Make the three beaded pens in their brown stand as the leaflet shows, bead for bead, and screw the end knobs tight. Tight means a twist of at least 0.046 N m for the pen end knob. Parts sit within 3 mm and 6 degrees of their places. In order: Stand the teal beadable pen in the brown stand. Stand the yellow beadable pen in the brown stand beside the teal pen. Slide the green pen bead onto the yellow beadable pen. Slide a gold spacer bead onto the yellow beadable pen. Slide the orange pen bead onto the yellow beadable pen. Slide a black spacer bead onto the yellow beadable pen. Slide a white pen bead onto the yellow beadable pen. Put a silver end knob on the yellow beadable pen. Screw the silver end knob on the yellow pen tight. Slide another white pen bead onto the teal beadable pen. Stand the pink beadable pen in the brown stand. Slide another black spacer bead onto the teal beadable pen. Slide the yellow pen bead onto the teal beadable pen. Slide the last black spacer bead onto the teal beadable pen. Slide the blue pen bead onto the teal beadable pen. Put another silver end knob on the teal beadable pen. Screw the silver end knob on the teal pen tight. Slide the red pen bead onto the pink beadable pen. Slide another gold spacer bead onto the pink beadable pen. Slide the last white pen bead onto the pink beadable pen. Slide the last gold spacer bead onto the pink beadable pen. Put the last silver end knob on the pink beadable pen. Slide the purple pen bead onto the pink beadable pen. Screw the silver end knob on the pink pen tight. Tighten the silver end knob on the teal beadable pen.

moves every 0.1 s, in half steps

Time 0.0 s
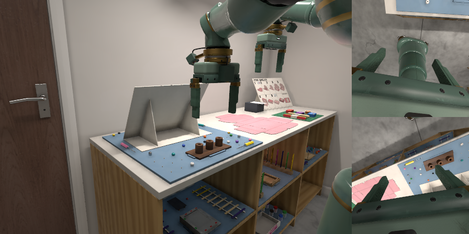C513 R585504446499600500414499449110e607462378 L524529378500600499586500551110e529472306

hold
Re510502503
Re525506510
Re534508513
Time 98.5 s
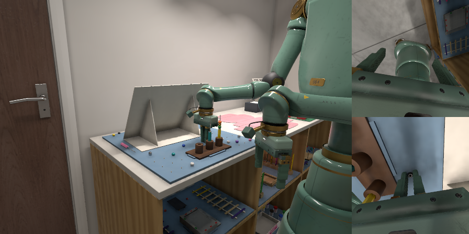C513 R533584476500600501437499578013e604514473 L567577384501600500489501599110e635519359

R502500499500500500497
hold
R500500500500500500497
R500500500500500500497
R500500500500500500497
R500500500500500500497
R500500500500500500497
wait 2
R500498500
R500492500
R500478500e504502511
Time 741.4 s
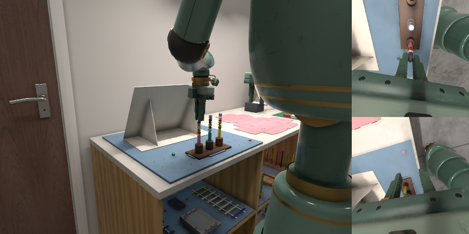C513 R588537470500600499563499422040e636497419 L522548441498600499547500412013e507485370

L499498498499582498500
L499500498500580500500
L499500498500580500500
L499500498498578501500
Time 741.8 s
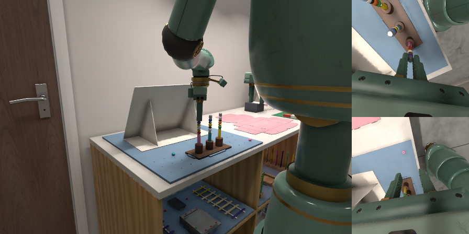C513 R588537470500600499563499422040e636497419 L522548441499600500481500402013e503483371

L500500500498580501500
L500498500499578498500
L499498498499578498500
L499500498500580500500
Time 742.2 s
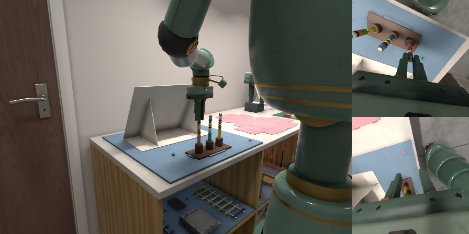C513 R588537470500600499563499422040e636497419 L523548441499600500430500429013e501482372

L499500498498580501500
L499500498498580501500
L498500501500580500500
L498498501500580500500
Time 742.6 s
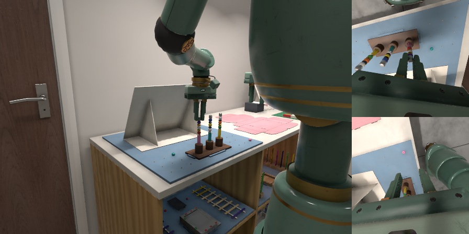C513 R589537470500600499563499422040e636497419 L523548440499600500403499474013e499480373

L499498498498580501500
L500500500497580499500
L500500500499580498500
L500500500500560500500
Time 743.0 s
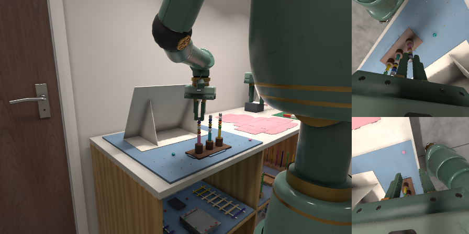C513 R588537470500600499563499422040e636497419 L523548439499600500408499539013e497478374

L499498498500530500500
hold
hold
L500500500
hold
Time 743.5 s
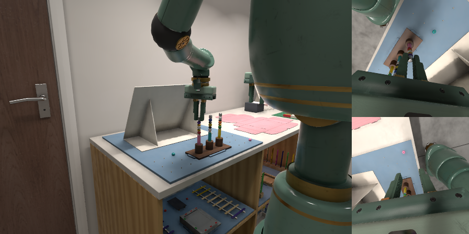C513 R588537470500600499563499422040e636497419 L523548439499600500411500545013e497478374

hold
L500500500500500500509
hold
hold
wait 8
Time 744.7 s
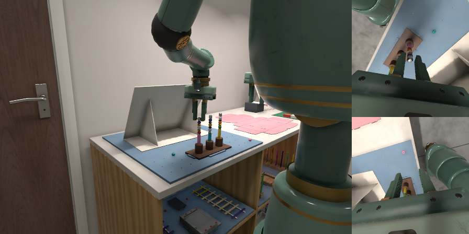C513 R588537470500600499563499422040e636497419 L523548439499600500411500545022e497478374

L499498498500486500500
L501498497500462500500
L502500499500444500500
L502500499500438500500
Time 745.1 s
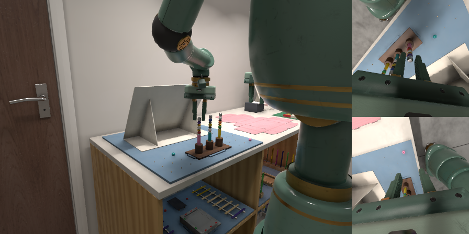C513 R588537470500600499563499422040e636497419 L523548439500600500404500528022e497478374

L500500500501438502500
L500498500501438502500
L500498500500438500500
L502500499502440499500
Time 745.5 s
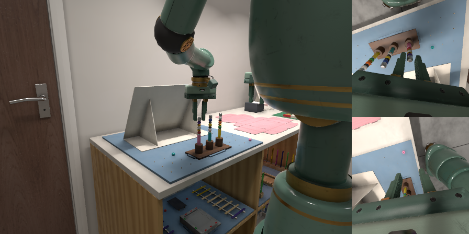C513 R588537470500600499563499422040e636497419 L523548440499600500403499476022e499479374

L502500499503438501500
L499500498501438502500
L500498500500438500500
L502500499500440500500
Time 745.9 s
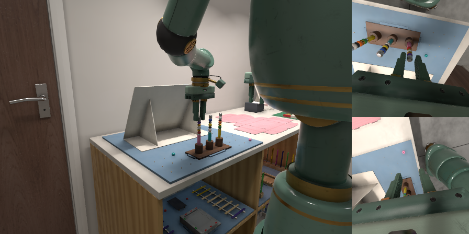C513 R588537470500600499563499422040e636497419 L523548441499600500424499435022e500481373

L502500499500440500500
L500500500500438500500
L500498500501438502500
L499498498501438502500
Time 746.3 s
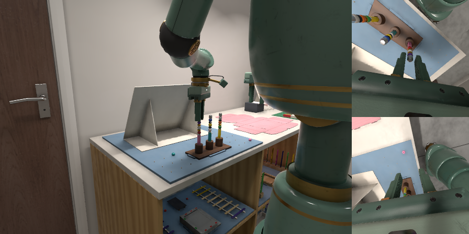C513 R588537470500600499563499422040e636497419 L523548441499600500461499408022e502482372

L499500498500438500500
L500500500500438500500
L500500500500438500500
L500500500503440501500
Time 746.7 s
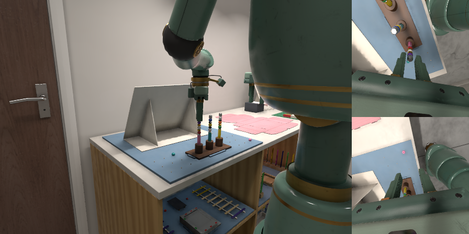C513 R588537470500600499563499422040e636497419 L522548442499600499507499400022e504483371

L501500497501438502500
L501498497500438500500
L500498500500438500500
L500500500500440500500
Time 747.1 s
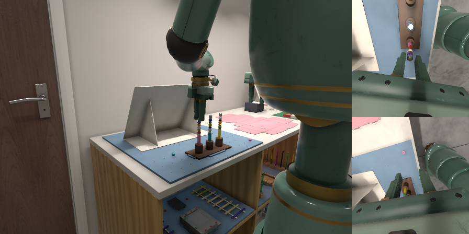C513 R588537470500600499563499422040e636497419 L521548441499600499546500411022e506485370

L500500500501438502500
L502500499501438502500
L502500499502440499500
L500500500502452499500
